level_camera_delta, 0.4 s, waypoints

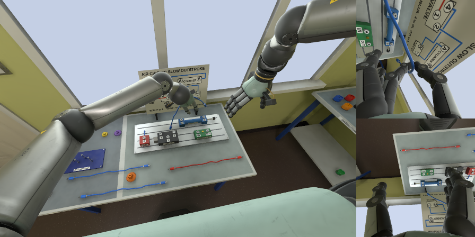R 275 429 392, 0 100 0, -98 0 -18, 126, tips 0 -75 145, 23 74 147, 0 74 147, -23 74 147. L 45 517 545, 17 71 68, -42 -57 70, 0, tips 0 3 145, 23 -78 145, 0 -7 148, -23 -77 145. Base. Camera 844, 0 79 62, 100 0 0

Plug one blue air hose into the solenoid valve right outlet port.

R500501500500500500500 L499500500500500500500t500472481i500500500m500544465r500499500 B501500500
